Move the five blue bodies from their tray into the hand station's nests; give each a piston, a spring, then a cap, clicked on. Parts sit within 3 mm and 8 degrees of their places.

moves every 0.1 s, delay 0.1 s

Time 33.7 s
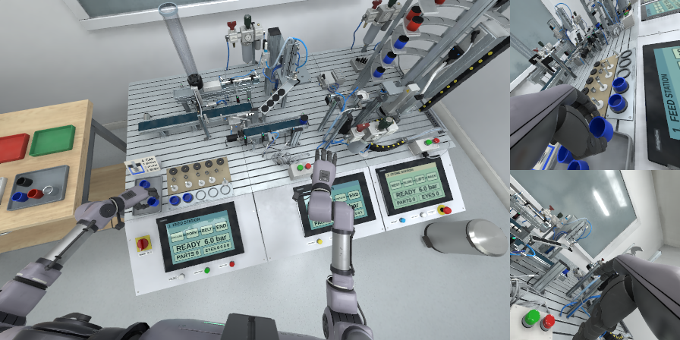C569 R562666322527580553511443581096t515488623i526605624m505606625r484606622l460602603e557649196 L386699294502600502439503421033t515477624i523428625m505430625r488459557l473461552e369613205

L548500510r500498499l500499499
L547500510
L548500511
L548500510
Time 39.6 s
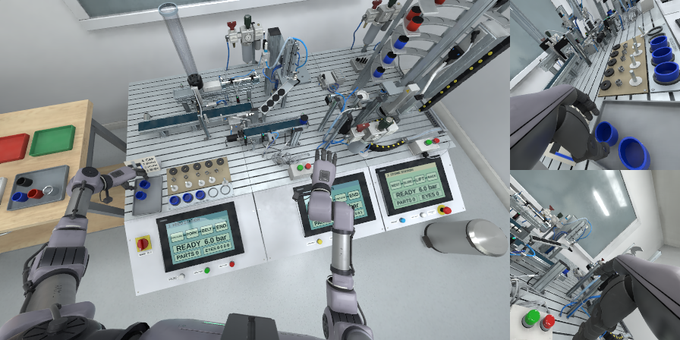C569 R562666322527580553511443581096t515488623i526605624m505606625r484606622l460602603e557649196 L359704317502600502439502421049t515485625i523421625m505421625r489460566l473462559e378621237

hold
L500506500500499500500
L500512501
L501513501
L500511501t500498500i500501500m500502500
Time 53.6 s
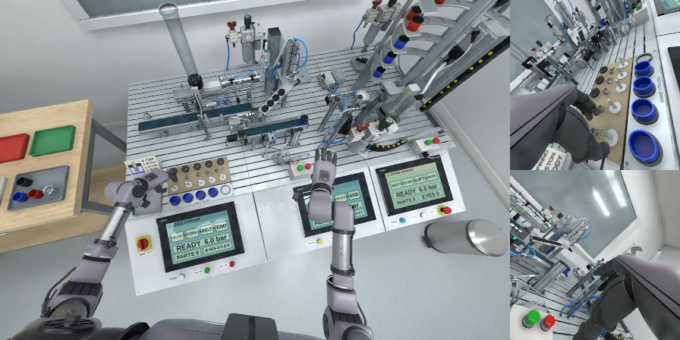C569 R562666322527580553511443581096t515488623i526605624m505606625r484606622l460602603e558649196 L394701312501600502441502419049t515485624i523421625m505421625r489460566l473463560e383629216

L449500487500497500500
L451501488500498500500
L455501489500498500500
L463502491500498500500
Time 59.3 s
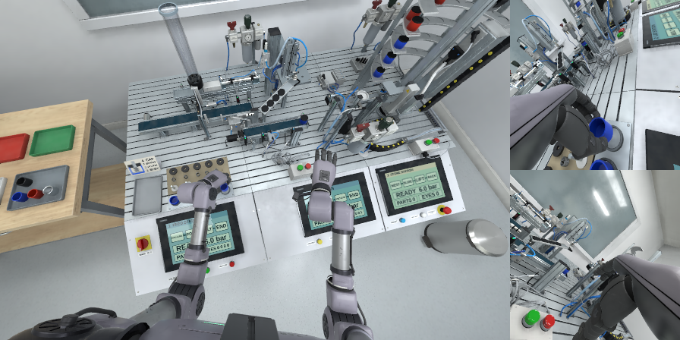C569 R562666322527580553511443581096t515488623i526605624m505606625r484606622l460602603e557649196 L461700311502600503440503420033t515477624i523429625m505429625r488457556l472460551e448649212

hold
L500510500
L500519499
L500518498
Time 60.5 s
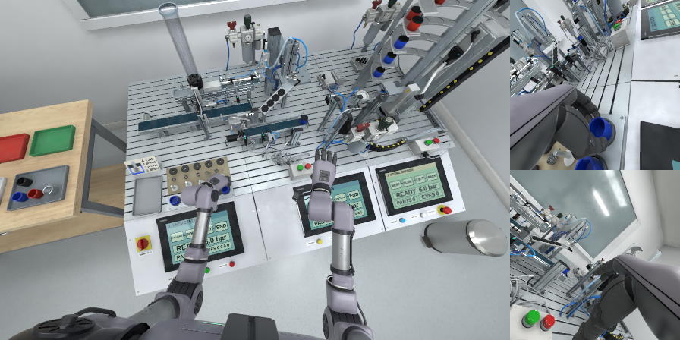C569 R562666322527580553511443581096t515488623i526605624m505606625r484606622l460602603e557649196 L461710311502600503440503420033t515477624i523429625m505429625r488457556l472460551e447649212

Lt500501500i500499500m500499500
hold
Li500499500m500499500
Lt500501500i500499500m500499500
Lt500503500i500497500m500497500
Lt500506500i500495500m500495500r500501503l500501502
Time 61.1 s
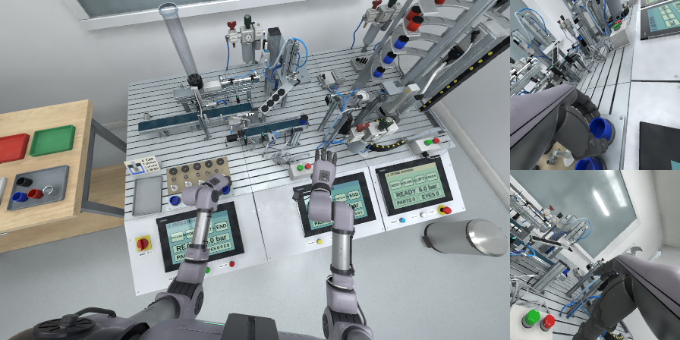C569 R562666322527580553511443581096t515488623i526605624m505606625r484606622l460602603e557649196 L461709310502600503440503420038t515480624i523427625m505427625r488457556l472460551e447649212

Lt500504500r500501505l501502505
Li500498500m500498500r500501505l501502505
L500498500r500501506l500501505
L500491500r500501505l500500504
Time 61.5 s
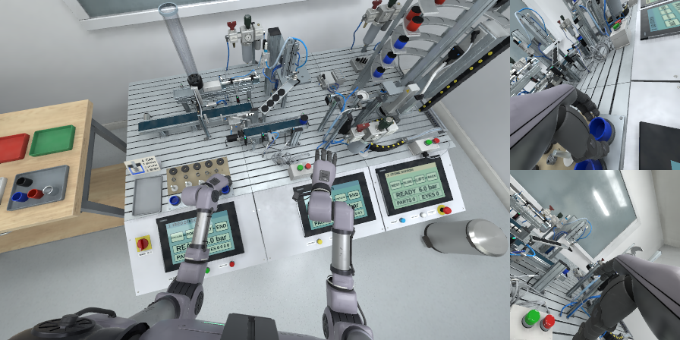C569 R562666322527580553511443581096t515488623i526605624m505606625r484606622l460602603e557649196 L461709310502600503440503420046t515484624i523423625m505423625r488459561l473462556e447649212

L499483503500501500500t500496500i500503500m500503500r500501504
L498476509500502500500t500492500i499506500m500506500
L495476518499503500500t500490500i499509500m500509500
L493485529499504500500t500490500i499510500m500510500
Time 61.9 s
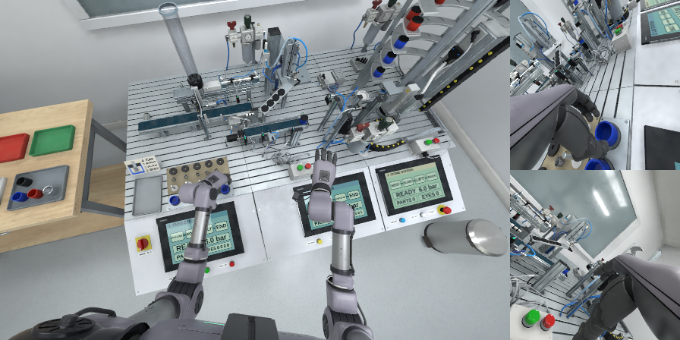C569 R562666322527580553511443581096t515488623i526605624m505606625r484606622l460602603e557649196 L460701313502600503438503421037t515479625i523427625m505427625r489460566l473462559e446649216

L492494533500505500500t500497500i500502500m500502500
L493499529500504500500t500501500i500501500m500501500
L495503519500503500500t500499500i500503500m500503500
L497505509t500496499i500502499m500502499
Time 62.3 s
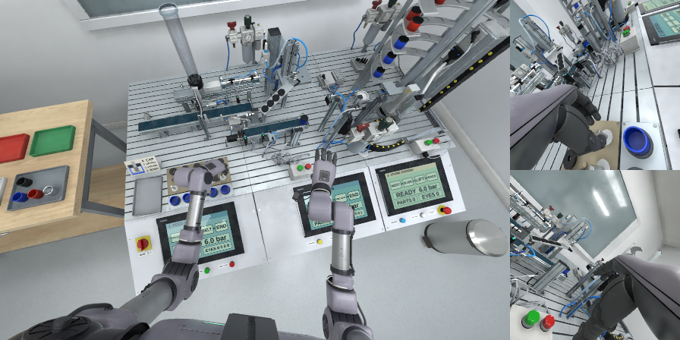C569 R562666322527580553511443581096t515488623i526605624m505606625r484606622l460602603e557649196 L457699325502600502433502425026t515474625i522433625m505433625r489460566l473462559e441649229

L498505504t501489497i500505498m500505498r500500498l500500498
Lt500498500i500501500m500501500r500500501l500501500
Lt500498500i500501500m500501500r500500501
Lt500494498i500503499m500503499r500500498l500500499
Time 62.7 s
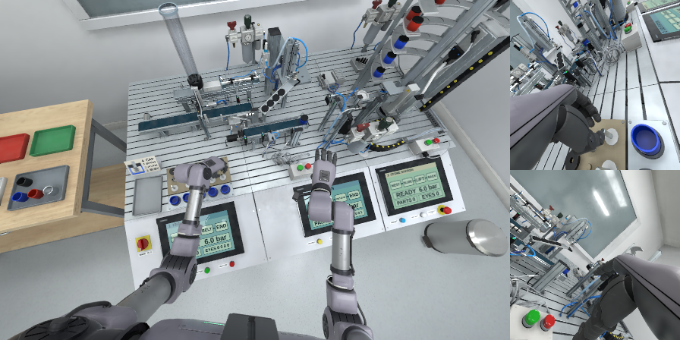C569 R562666322527580553511443581096t515488623i526605624m505606625r484606622l460602603e557649196 L457701327502600502433503426016t515468623i522437625m505437624r489460566l473463559e441648230

Lt500502501i500498501m500499501r500500501l500499501
Lt500501501i500498501m500499501r500500501l500500501
Lt500506502m500498501l500500501
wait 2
L500506500
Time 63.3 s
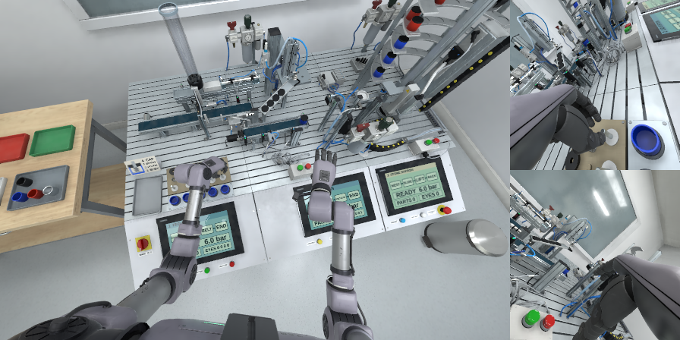C569 R562666322527580553511443581096t515488623i526605624m505606625r484606622l460602603e557649196 L457701327502600502433503426019t515470625i522436625m505436625r489460566l473462559e441648230

L500511500
L500513500
L500511501t500497500i500501500m500501500
L500508500t500494500i500504500m500505500
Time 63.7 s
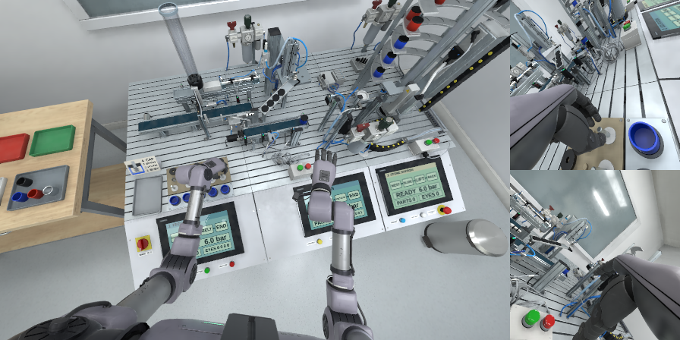C569 R562666322527580553511443581096t515488623i526605624m505606625r484606622l460602603e557649196 L457705327502600502433502426019t515470625i522436625m505436625r489460566l473462559e441648231

L500504500t500494500
L500502500t500494500i500504500m500505500
Lt500495500i500504500m500505500
L500500500t500495500i500504500m500505500
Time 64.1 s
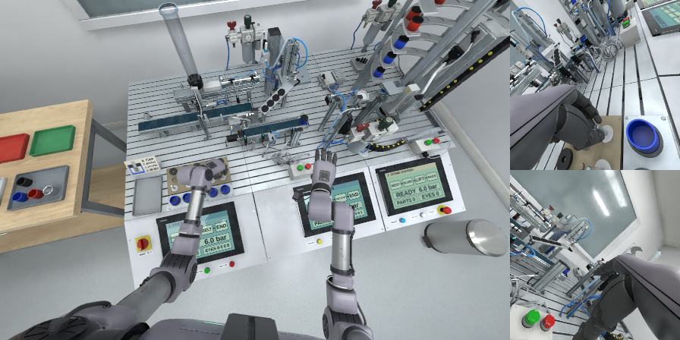C569 R562666322527580553511443581096t515488623i526605624m505606625r484606622l460602603e557649196 L457707327502600502433503426007t515463625i522440625m505442625r489460566l473462559e441648231

Lt500495500i500505500m500505500
Lt500500499i500500499m500505500
Lt500494498i500502499m500501499r500500499
Lt501491497i500503499m500501498r500500497l500500498
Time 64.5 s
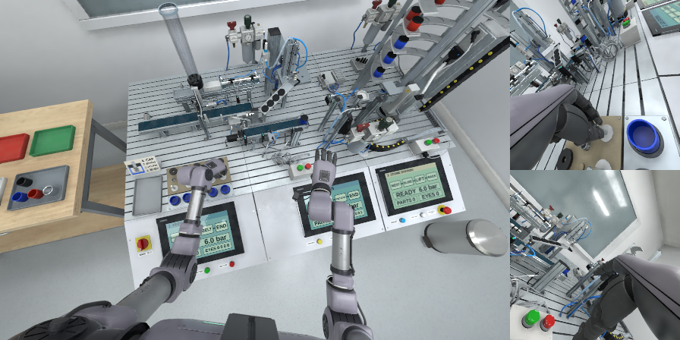C569 R562666322527580553511443581096t515488623i526605624m505606625r484606622l460602603e557649196 L457707327502600502433503426003t515462625i521442625m505446626r489460566l473462559e441648231

Lt500492498
L500496500t500495499r500500497l500500497
L500490500r500500497
L501482496r500499498l500499498
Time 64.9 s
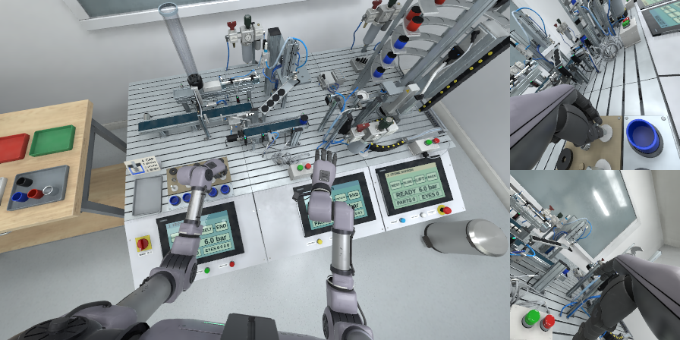C569 R562666322527580553511443581096t515488623i526605624m505606625r484606622l460602603e557649196 L457706327502600502433503426002t515460625i521442626m505445625r489460563l473462557e441648231

L503475491t501495498
L505477482
L507487472t501494498r500500499l500500499
L508494468t501493498
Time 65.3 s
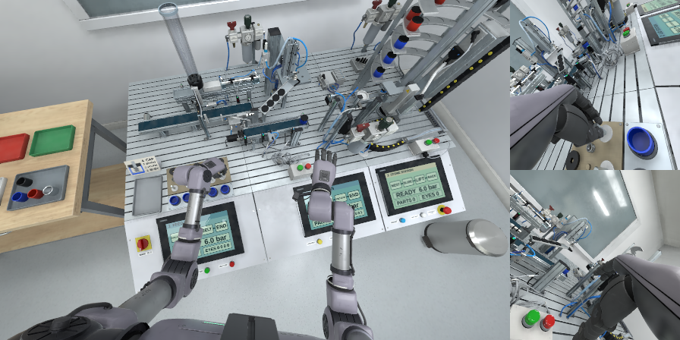C569 R562666322527580553511443581096t515488623i526605624m505606625r484606622l460602603e558649196 L458696322502600502433503426002t515460625i521442626m505445625r488459561l473462555e443649222

L507499473r500500499
L504501482i500504498m500503499r500499499l500499499
L502502490
L501502495
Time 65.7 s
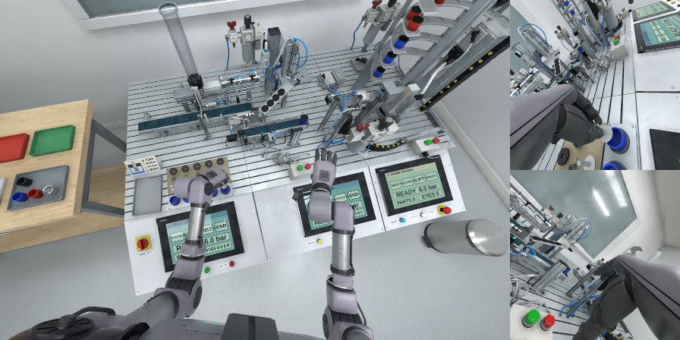C569 R562666322527580553511443581096t515488623i526605624m505606625r484606622l460602603e558649196 L460696311502600502433503426002t515460624i521442625m505445625r488458560l473461554e446649214

hold
hold
hold
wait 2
L499505499
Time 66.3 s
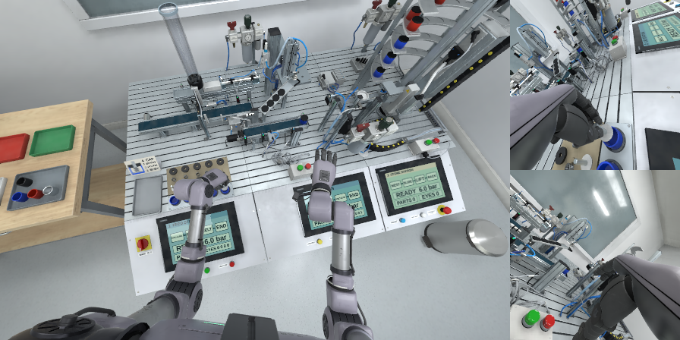C569 R562666322527580553511443581096t515488623i526605624m505606625r484606622l460602603e557649196 L461696311502600502433503426002t515460625i521442625m505445625r488458559l472461554e446649214

L499510498
L499510498
L499509499
L500510500
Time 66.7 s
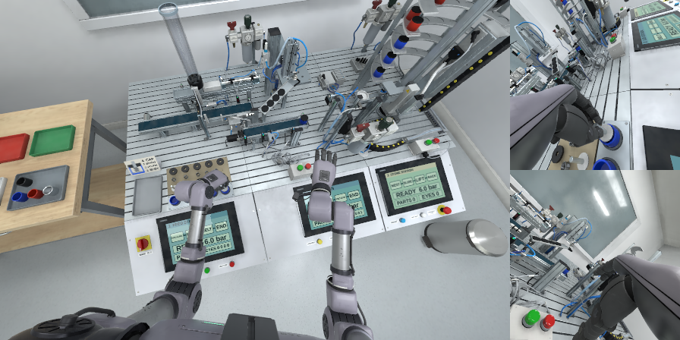C569 R562666322527580553511443581096t515488623i526605624m505606625r484606622l460602603e557649196 L460700310502600502433503426002t515460625i521442625m505445625r488458559l472461554e445649213

L500513500t501495498i500503499m500502499
L500513500t500498500i500501500m500501500
L500510500t500501500i500499500m500499500
L500505500
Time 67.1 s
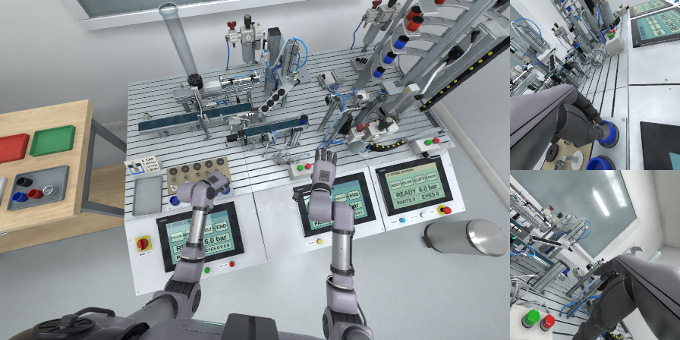C569 R562666322527580553511443581096t515488623i526605624m505606625r484606622l460602603e557649196 L460705310502600502433502426003t515461625i521441625m505445625r488458559l472461554e445649213

Lt500501500i500499500m500499500
L500500500t500501500i500499500m500499500
Lt500503500i500497500m500496500
Lt500508500i501494500m500493500r500501502l500501502
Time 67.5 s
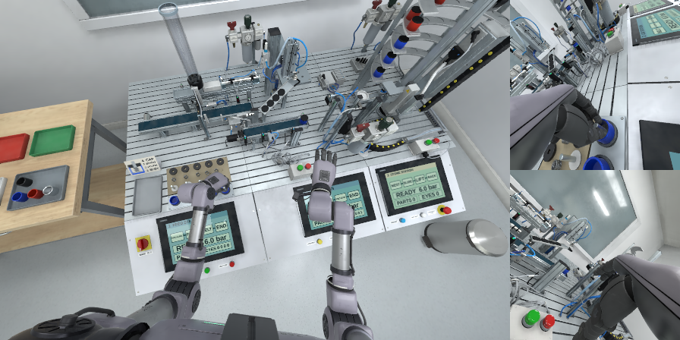C569 R562666322527580553511443581096t515488623i526605624m505606625r484606622l460602603e557649196 L460706310502600502433503426006t515462625i522440625m505443625r488458559l472461554e445649213

Lr500501504l500501504
Lr500501505l500501504
L500498500t500501500i500500501r500501504l500501503
L500493500t500501500i500501500m500499500
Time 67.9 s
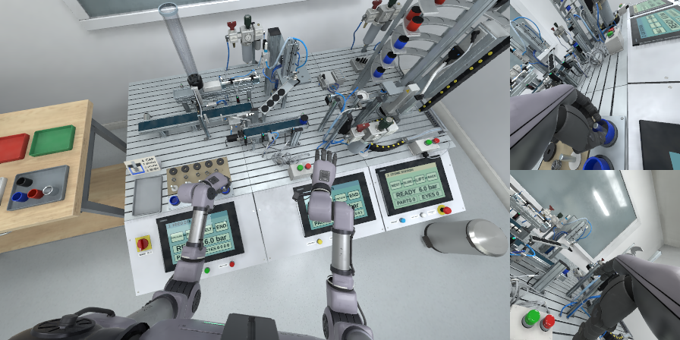C569 R562666322527580553511443581096t515488623i526605624m505606625r484606622l460602603e557649196 L460706310502600502433503426019t515469625i522434625m505437625r489459564l473462558e445649213

L499487501l500500501
L496482503i500502500r500500501l500500501
L490480508i500501500
L480487516
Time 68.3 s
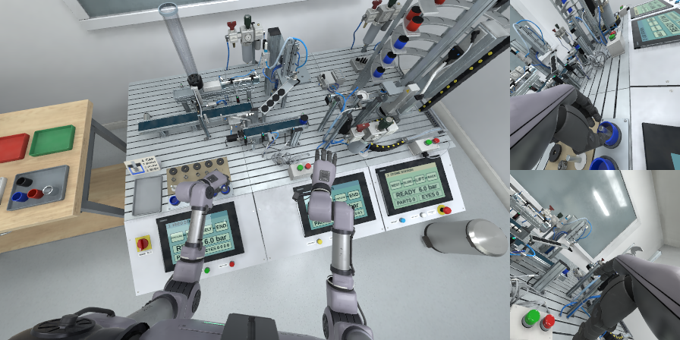C569 R562666322527580553511443581096t515488623i526605624m505606625r484606622l460602603e557649196 L459700311502600502433503426019t515470625i522436626m505436625r489460566l473462559e443650214

L471495523
L471500523
L475503519
L482506514
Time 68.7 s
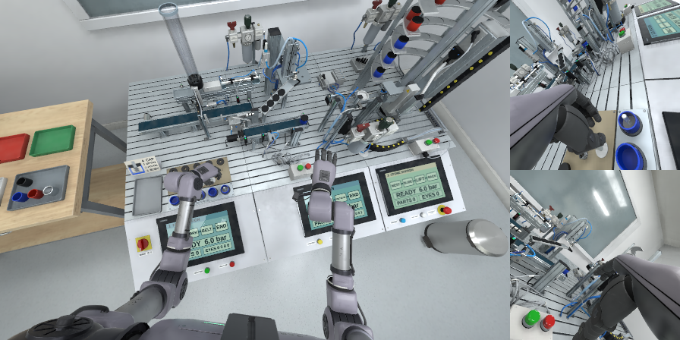C569 R562666322527580553511443581096t515488623i526605624m505606625r484606622l460602603e558649196 L448698320502600502433502426019t515470625i522436625m505436625r489460566l473462559e430649224

L488507509
L494507504
L498505502
hold
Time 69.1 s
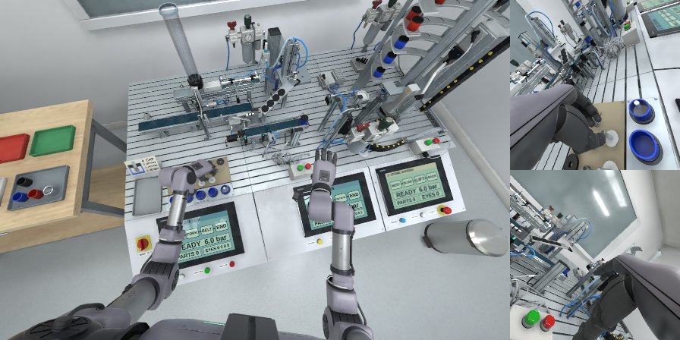C569 R562666322527580553511443581096t515488623i526605624m505606625r484606622l460602603e558649196 L443701323502600502433503426019t515470625i522436625m505436625r489460566l473462559e427648226

L500501500
hold
hold
hold
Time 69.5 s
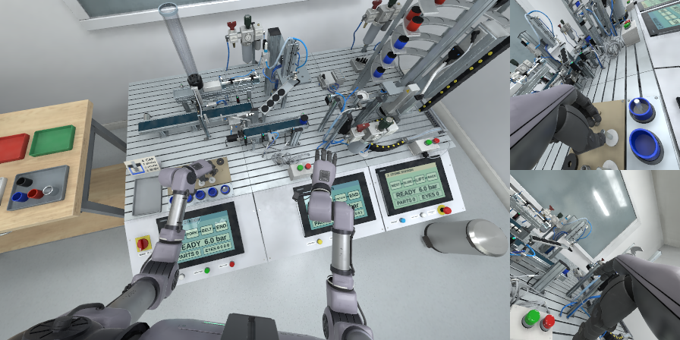C569 R562666322527580553511443581096t515488623i526605624m505606625r484606622l460602603e557649196 L443701323502600502433503426019t515470625i522436625m505436625r489460566l473462559e427648226

L499505499
L499510498
L499512499
L500510500t500497500i500502500m500502500
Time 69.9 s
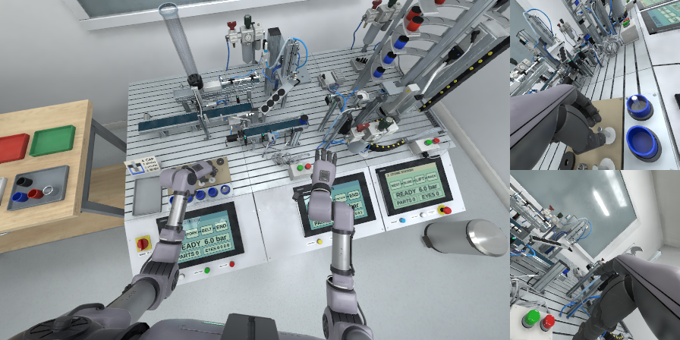C569 R562666322527580553511443581096t515488623i526605624m505606625r484606622l460602603e557649196 L443704323502600502433502426019t515470625i522436625m505436625r489460566l473462559e428648226

L500508500t500494500i500505500m500505500
L500505500t500494500i500505500m500505500
Lt500494500i499506500m500505500
Lt500494500i499506500m500505500
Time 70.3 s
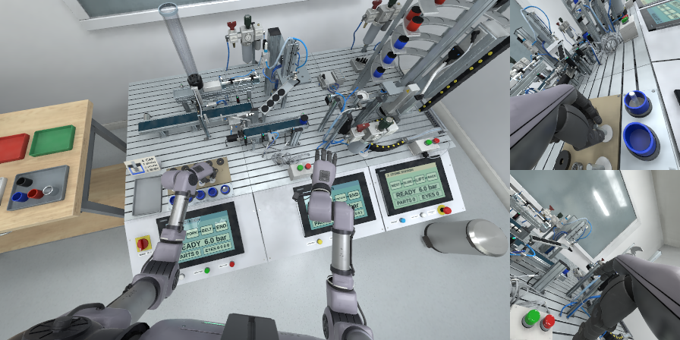C569 R562666322527580553511443581096t515488623i526605624m505606625r484606622l460602603e557649196 L443707323502600502433503426007t515464625i521442626m505442625r489460566l473462559e428648226

Lt500494500i499506500m500505500
Lt500499499i500501499m500506499
Lt501493498i500503499m500502499
Lt501490497i500504498m500502498r500500497l500500498
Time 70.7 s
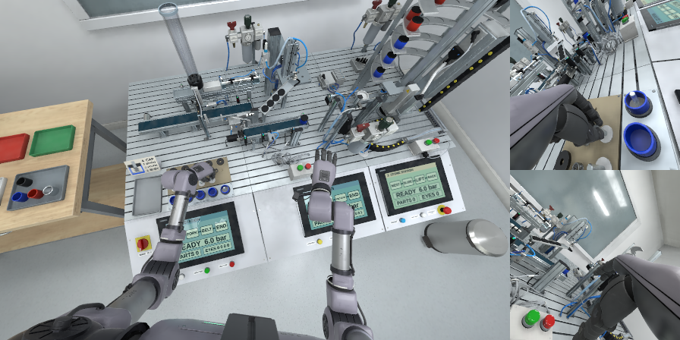C569 R562666322527580553511443581096t515488623i526605624m505606625r484606622l460602603e557649196 L443707323502600502433503426003t515463625i521444626m505445626r489460566l473462559e428648226

L500499500t501491498m500500499
L500493500t501493498m500502499r500500497l500500497
L500486499t501494498r500499497
L501479494l500499498
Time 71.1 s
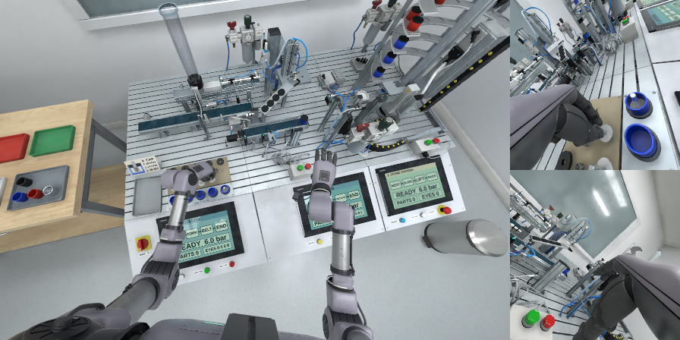C569 R562666322527580553511443581096t515488623i526605624m505606625r484606622l460602603e557649196 L443704323502600502433503426002t515461625i521444626m505444626r489460562l473462556e427648226

L502475488
L504480478
L505490471m500503498l500500499
L505497471499501500500t501493498r500500499
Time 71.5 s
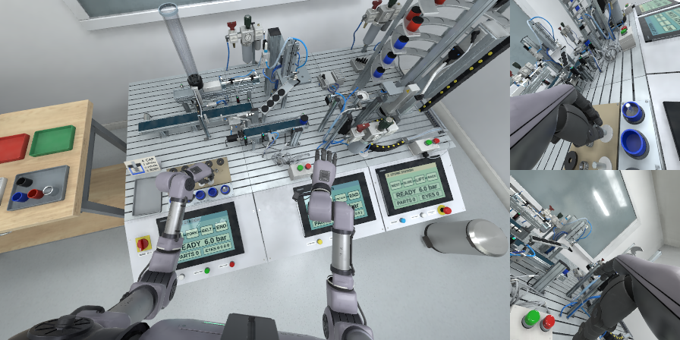C569 R562666322527580553511443581096t515488623i526605624m505606625r484606622l460602603e558649196 L444696314502600502433503426002t515461625i521444626m505444625r488459561l473462555e427649217

L504500478t501492498
L502501487r500500499l500499499
L502502493
L501502496
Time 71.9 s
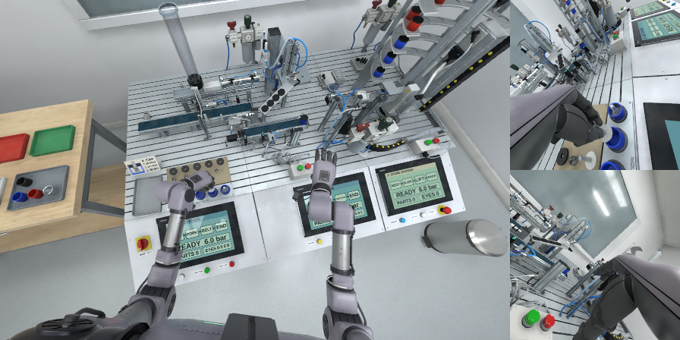C569 R562666322527580553511443581096t515488623i526605624m505606625r484606622l460602603e558649196 L445696307501600502432502426002t515461625i521444626m505444625r488459560l473461554e427649210

hold
hold
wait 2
L500505499
L499509497
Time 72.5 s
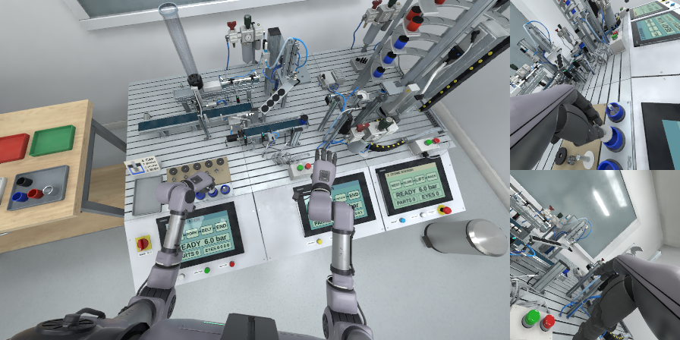C569 R562666322527580553511443581096t515488623i526605624m505606625r484606622l460602603e557649196 L446696307501600501432502427002t515461625i521444626m505444625r488459560l472461554e427649210

L500510497
L500509499
L500511501
L500513501t500495498i500504499m500502499r500500499
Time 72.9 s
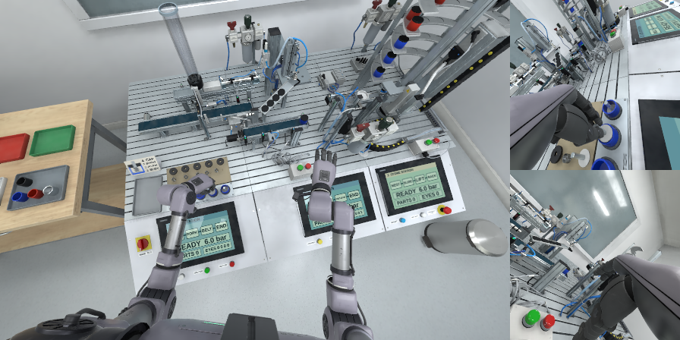C569 R562666322527580553511443581096t515488623i526605624m505606625r484606622l460602603e558649196 L446701306502600501432502426002t515461625i521444626m505444625r488459560l472461554e428649209

L500512500t500498500i500501500m500501500r500500499
L500510500t500501500i500499500m500499500r500500501
L500506500r500500501
Lt500501500i500499500m500499500
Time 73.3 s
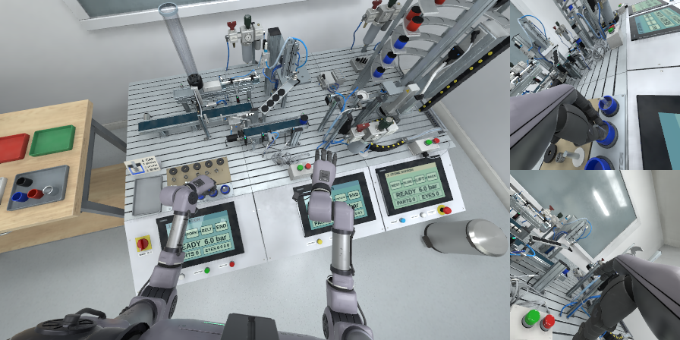C569 R562666322527580553511443581096t515488623i526605624m505606625r484606622l460602603e557649196 L446706306502600501432502427004t515462625i521443626m505443625r488459560l472461554e428649210

Lt500501500i500499500m500499500
Lt500503500i500497500m500497500
Lt500507499i501493499m500493499r500500502l500501502
Lm500493500r500501504l500501504
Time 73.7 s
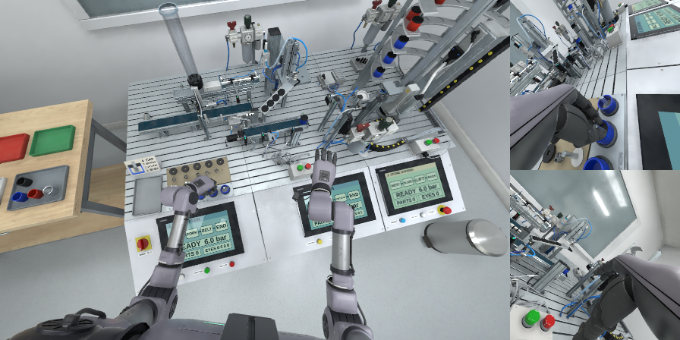C569 R562666322527580553511443581096t515488623i526605624m505606625r484606622l460602603e557649196 L446706306502600501432502427009t515464625i522441626m505441625r488459560l472461554e429649210

Li500497500m500496500r500501504l500501504
Lm500500501r500501503l500501503
L500497500m500501500r500500502
L500491500l500500501
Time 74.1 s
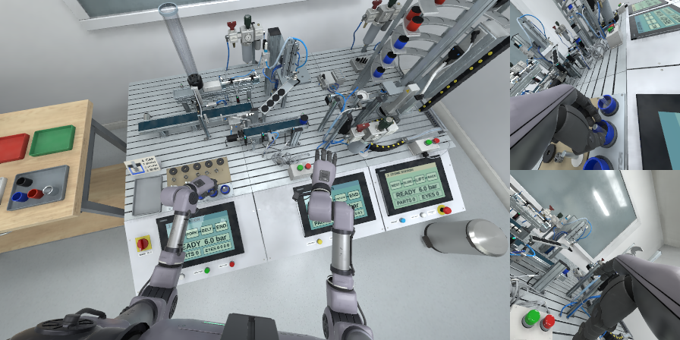C569 R562666322527580553511443581096t515488623i526605624m505606625r484606622l460602603e557649196 L446706306502600501432502427019t515470624i522436625m505436626r489460565l473462558e428649210

L496486503r500500501l500500501
L488484510
L480486517
L473492523
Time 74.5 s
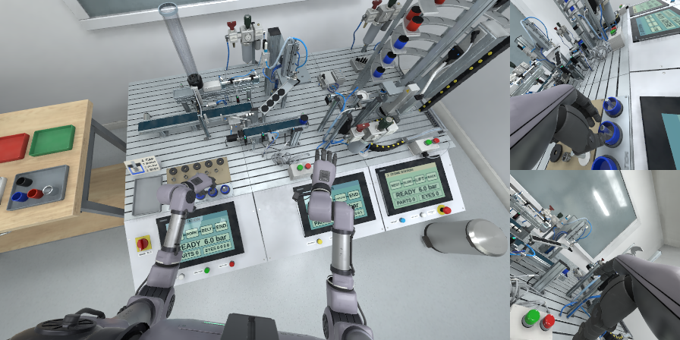C569 R562666322527580553511443581096t515488623i526605624m505606625r484606622l460602603e557649196 L442700309501600502432502426018t515470624i522436625m505436625r489460566l473462559e423648213

L472499523500499500500
L477502519
L485504513
L492505507
